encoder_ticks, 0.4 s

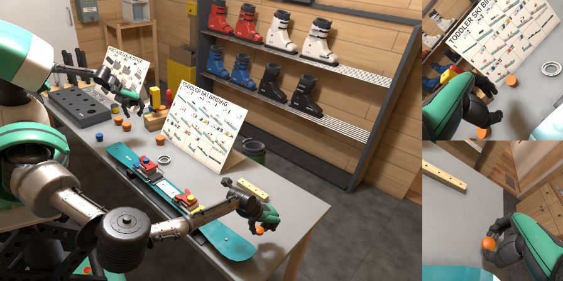R joints 81 67 -89 79 74 -40 20, 605 -422 69, 2 0 -100, 100 -1 2, 24, tips 15 26 124, 24 66 126, 7 65 125, -10 42 56, -22 41 51. L joints 78 91 -74 133 62 -61 48, 436 302 171, 0 0 -100, -100 1 0, 34, tips 15 -22 124, 24 -71 125, 6 -71 126, -10 -40 66, -21 -39 59. Torso joints 257. Base. Camera 121 -866 817, 45 71 -55, 86 -50 5
2973,2810,1041,2950,2890,1593,2279,24,15,26,124,24,66,126,7,65,125,-10,42,56,-22,41,51,2937,3086,1208,3558,2753,1352,2597,34,15,-22,124,24,-71,125,6,-71,126,-10,-40,66,-21,-39,59,257,0,0,2048

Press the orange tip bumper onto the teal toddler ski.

2952,2977,1046,3225,2772,1566,2437,9,17,46,118,22,54,123,6,56,122,-10,44,55,-22,42,51,2937,3086,1208,3558,2753,1352,2596,34,14,-22,124,24,-71,125,6,-71,126,-10,-40,66,-21,-39,60,257,0,0,2048
